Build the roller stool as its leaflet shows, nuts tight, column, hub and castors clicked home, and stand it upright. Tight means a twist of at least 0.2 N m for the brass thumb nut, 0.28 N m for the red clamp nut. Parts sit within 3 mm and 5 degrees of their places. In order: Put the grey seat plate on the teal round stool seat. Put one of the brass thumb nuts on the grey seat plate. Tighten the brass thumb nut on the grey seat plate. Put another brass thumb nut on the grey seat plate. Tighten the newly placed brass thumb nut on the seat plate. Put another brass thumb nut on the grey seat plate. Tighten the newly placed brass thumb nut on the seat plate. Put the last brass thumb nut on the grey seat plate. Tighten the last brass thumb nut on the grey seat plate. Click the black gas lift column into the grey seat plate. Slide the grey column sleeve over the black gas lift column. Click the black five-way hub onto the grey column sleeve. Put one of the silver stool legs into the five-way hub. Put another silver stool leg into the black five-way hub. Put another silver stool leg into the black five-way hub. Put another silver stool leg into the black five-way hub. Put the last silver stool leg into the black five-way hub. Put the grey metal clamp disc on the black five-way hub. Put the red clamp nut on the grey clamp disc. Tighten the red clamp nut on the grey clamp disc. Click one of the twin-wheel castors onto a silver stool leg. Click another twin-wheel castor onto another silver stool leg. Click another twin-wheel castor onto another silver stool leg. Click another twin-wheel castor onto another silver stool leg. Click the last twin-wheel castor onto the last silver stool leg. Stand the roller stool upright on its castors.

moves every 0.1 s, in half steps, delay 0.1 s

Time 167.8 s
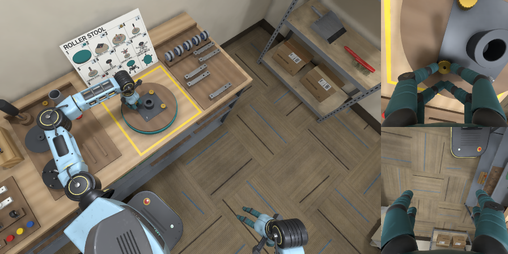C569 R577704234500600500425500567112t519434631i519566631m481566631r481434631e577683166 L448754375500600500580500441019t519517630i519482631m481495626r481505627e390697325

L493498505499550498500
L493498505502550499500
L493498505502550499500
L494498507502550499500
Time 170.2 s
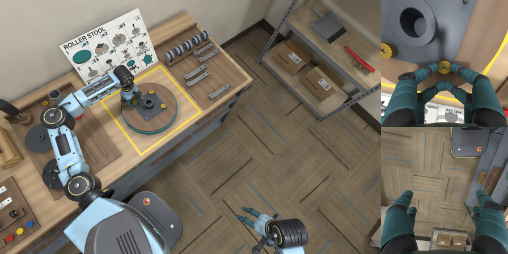C569 R577704234500600500425500567112t519434631i519566631m481566631r481434631e577683166 L447754381500600500443500418018t519517630i519482631m481495626r481505627e393697327

L499498498500490500500t500489496i501518493m500510495r500490495
L497498497500478500500t501500500i500499500m500499500r500499500
L494498491500448500500t501502500i500498500m500498500r500502500
L494498485500414500500t500503500i500496500m500496500r500504500
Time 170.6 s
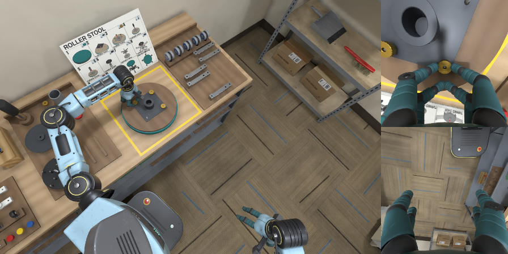C569 R577704234500600500425500567112t519434631i519566631m481566631r481434631e577683166 L447754381500600500447500415020t519519631i519482631m481494627r481506627e393697327

L495498481500384500500t500503500i500497500r500504500
L498498479500370500500
L502498478502364499500t500498500i500504499m500495503r500505503
L506498478500362500500t500494498i500510497m500501501r500498501
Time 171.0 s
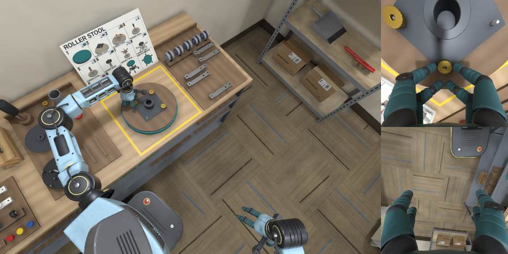C569 R577704234500600500425500567112t519434631i519566631m481566631r481434631e577683166 L446754378500600500512500401028t519522631i519478631m481490627r481510627e390697326

L506500483500386500500t500496500i500505500m500496503r500504503
L504498488499430498500t499500500i500500501m500496502r500504502
L502498493500468500500t500497500i500506499m500501500r500499500
Lt500494498i500512496m500508497r500492497
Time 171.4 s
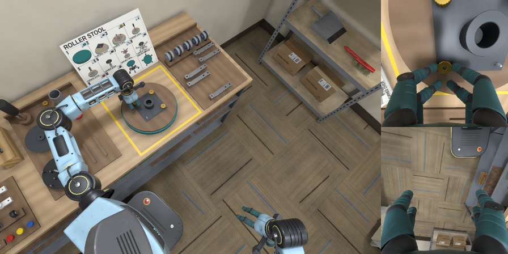C569 R577704234500600500425500567112t519434631i519566631m481566631r481434631e577683166 L447754376500600500565500424024t519520631i519480631m481487630r481513630e389697325

Lt500495498i500510496m500507497r500493497
Lt500496500i500507498m500502500r500498500
Lt500498500i500505499m500499501r500501501
Lt500499500i500502500
Lt500501500i500499500m500499500r500501500
L499500496t500503500i500497500m500496500r500503500
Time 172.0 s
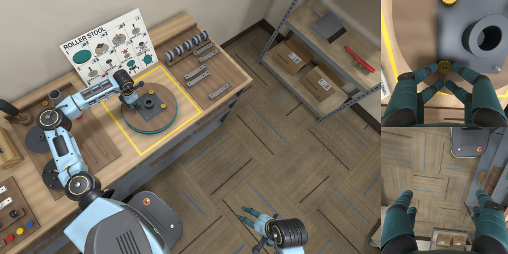C569 R577704234500600500425500567112t519434631i519566631m481566631r481434631e577683166 L447754376500600500567500426023t519520631i519480631m481491629r481509629e390697325

L499502496t500499500i500502499m500496502r500504502
Lt500495499i500508498m500502500r500498500
Lt500491498i500514496m500508498r500492498
Lt500490497i500516494m500512495r500487495
